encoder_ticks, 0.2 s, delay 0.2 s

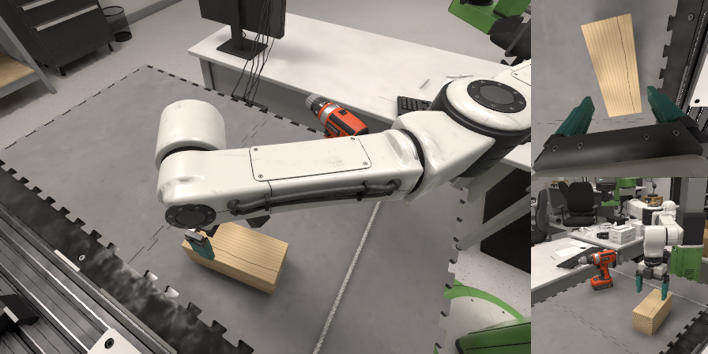R joints -113 90 89 28 -89 -90 31, 273 682 141, 0 0 -100, -81 59 0, 94. Torso joints 395. Camera 49 649 574, 59 -14 -80, -24 -97 0
761,3067,3055,2365,1040,1020,2403,94,395

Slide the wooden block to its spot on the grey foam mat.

725,3131,3092,2444,973,986,2360,94,393
